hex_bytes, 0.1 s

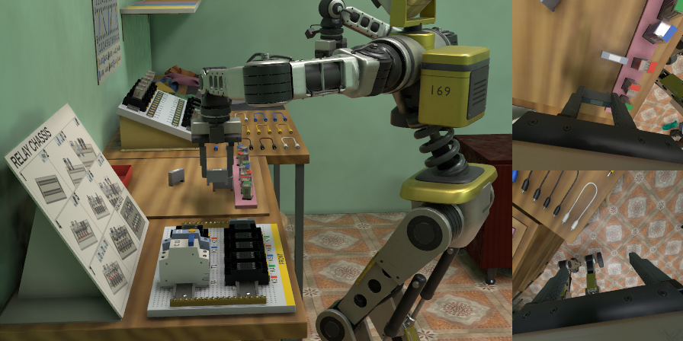R 217 311 2017, 0 100 0, 56 0 83, 110. L -93 439 1500, 0 100 0, 100 0 10, 47. Base. Camera 515, 0 28 96, 100 1 0

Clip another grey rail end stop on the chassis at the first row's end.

8008008008008008000007097BF7DB80380580DAA5800800800
